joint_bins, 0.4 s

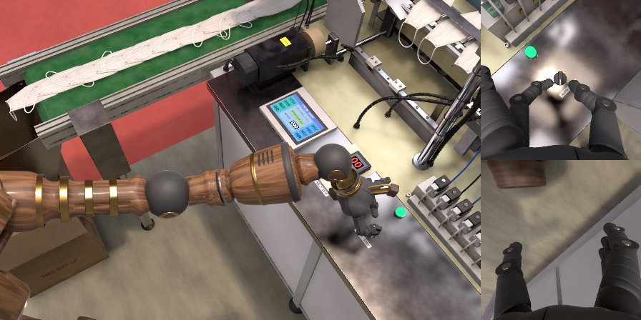R joints -33 6 69 1 -30 1, 96 -306 302, 10 -7 -99, 99 3 10, 126, tips 0 -75 145, 23 74 147, 0 74 147, -23 74 147. L joints 66 25 37 -157 75 -113, 820 507 905, 54 -3 -84, -5 -100 0, 24, tips 0 22 145, 23 -103 129, 0 -20 147, -23 -103 129. Torso joints 631. Camera 642 19 1871, -14 50 -85, 97 26 -1

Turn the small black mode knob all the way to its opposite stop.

128 128 128 128 128 128 255 128 128 128 128 128 128 128 128 128 128 128 128 121 127 128 130 122 128 48 128 128 128 128 128 128 128 128 128 128 128 128 128
